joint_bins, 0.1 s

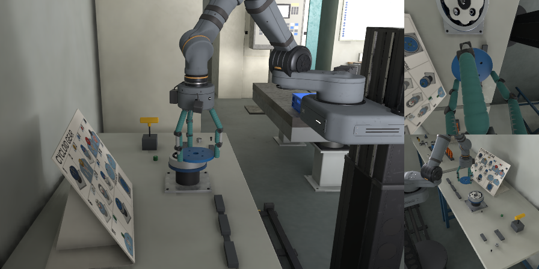R joints 28 -57 33 112 -12 43 66, 502 90 161, -1 -2 -100, -73 -68 2, 107. Torso joints 824. Base. Camera 559 1097 532, -7 -95 -30, -100 7 2

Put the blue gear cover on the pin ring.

135 131 125 130 130 128 112 194 128 128 128 128
